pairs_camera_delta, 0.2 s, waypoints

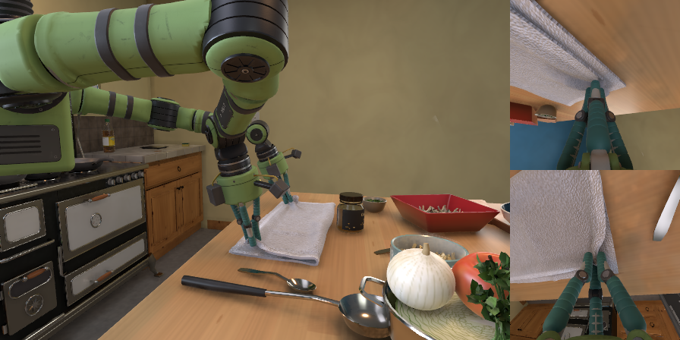R -5 142 682, 22 94 25, -5 27 -96, 8. L 101 91 1031, 41 88 24, -77 19 61, 4. Camera 271, 0 -99 -15

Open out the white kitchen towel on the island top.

R: position x=-1 y=+0 z=+1 grip=-1 | L: position x=+0 y=+0 z=+0 rotation rx=+0.0 ry=+0.0 rz=+0.1 grip=-4
